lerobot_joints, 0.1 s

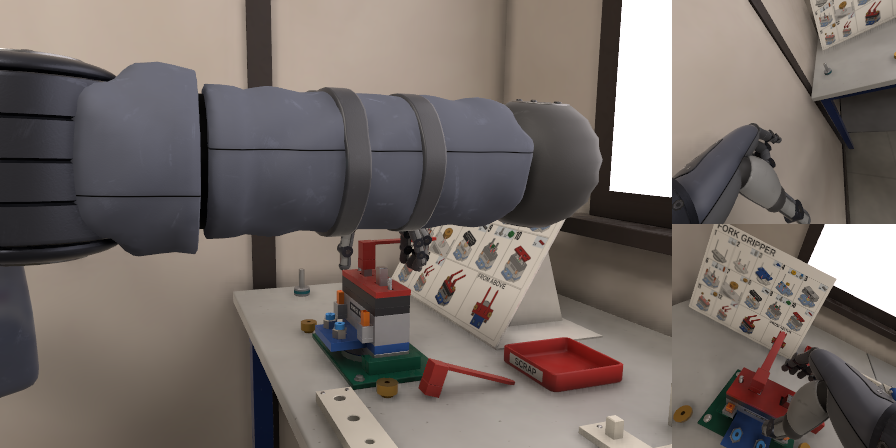R joints 88 36 -82 110 51 -96 110, 574 -121 147, 15 21 -97, 82 -58 0, 78, tips 16 2 125, 21 93 127, 4 96 126, -13 97 122, -28 94 107. L joints 6 64 31 122 70 -99 16, 419 443 186, 0 0 -100, -100 0 0, 72, tips 15 12 123, 16 -105 124, 6 -44 74, -10 -40 66, -21 -39 60. Torso joints 579. Base. Camera -73 -542 308, 79 60 -15, 60 -80 0
{"right_j1.pos": 87.8, "right_j2.pos": 36.2, "right_j3.pos": -81.6, "right_j4.pos": 110.2, "right_j5.pos": 51.1, "right_j6.pos": -95.8, "right_j7.pos": 109.5, "right_grip.pos": 81, "right_thumb_x.pos": 15.6, "right_thumb_y.pos": 2.0, "right_thumb_z.pos": 124.9, "right_index_x.pos": 21.1, "right_index_y.pos": 93.0, "right_index_z.pos": 126.5, "right_middle_x.pos": 4.4, "right_middle_y.pos": 96.3, "right_middle_z.pos": 125.8, "right_ring_x.pos": -12.7, "right_ring_y.pos": 96.5, "right_ring_z.pos": 121.7, "right_little_x.pos": -27.7, "right_little_y.pos": 94.0, "right_little_z.pos": 107.2, "left_j1.pos": 5.9, "left_j2.pos": 64.0, "left_j3.pos": 31.3, "left_j4.pos": 121.5, "left_j5.pos": 69.7, "left_j6.pos": -99.2, "left_j7.pos": 16.2, "left_grip.pos": 75, "left_thumb_x.pos": 15.1, "left_thumb_y.pos": 12.3, "left_thumb_z.pos": 123.0, "left_index_x.pos": 15.6, "left_index_y.pos": -105.5, "left_index_z.pos": 123.8, "left_middle_x.pos": 6.1, "left_middle_y.pos": -43.8, "left_middle_z.pos": 74.4, "left_ring_x.pos": -9.9, "left_ring_y.pos": -39.8, "left_ring_z.pos": 66.3, "left_little_x.pos": -21.3, "left_little_y.pos": -38.9, "left_little_z.pos": 59.6, "t1.pos": 579.3, "forward.pos": 0.0, "left.pos": 0.0, "turn_left.pos": 0.0}

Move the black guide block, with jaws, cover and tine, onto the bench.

{"right_j1.pos": 84.9, "right_j2.pos": 35.0, "right_j3.pos": -83.8, "right_j4.pos": 109.1, "right_j5.pos": 47.5, "right_j6.pos": -93.5, "right_j7.pos": 111.2, "right_grip.pos": 77, "right_thumb_x.pos": 14.6, "right_thumb_y.pos": 5.0, "right_thumb_z.pos": 124.9, "right_index_x.pos": 21.3, "right_index_y.pos": 92.3, "right_index_z.pos": 125.7, "right_middle_x.pos": 4.4, "right_middle_y.pos": 92.3, "right_middle_z.pos": 125.8, "right_ring_x.pos": -12.7, "right_ring_y.pos": 91.5, "right_ring_z.pos": 121.7, "right_little_x.pos": -27.7, "right_little_y.pos": 87.0, "right_little_z.pos": 109.2, "left_j1.pos": 5.5, "left_j2.pos": 63.7, "left_j3.pos": 31.4, "left_j4.pos": 121.6, "left_j5.pos": 69.5, "left_j6.pos": -99.1, "left_j7.pos": 16.1, "left_grip.pos": 75, "left_thumb_x.pos": 15.0, "left_thumb_y.pos": 12.0, "left_thumb_z.pos": 123.1, "left_index_x.pos": 15.8, "left_index_y.pos": -105.7, "left_index_z.pos": 124.2, "left_middle_x.pos": 6.1, "left_middle_y.pos": -43.8, "left_middle_z.pos": 74.3, "left_ring_x.pos": -10.0, "left_ring_y.pos": -39.7, "left_ring_z.pos": 65.9, "left_little_x.pos": -20.6, "left_little_y.pos": -39.1, "left_little_z.pos": 59.5, "t1.pos": 581.4, "forward.pos": 0.0, "left.pos": 0.0, "turn_left.pos": 0.0}
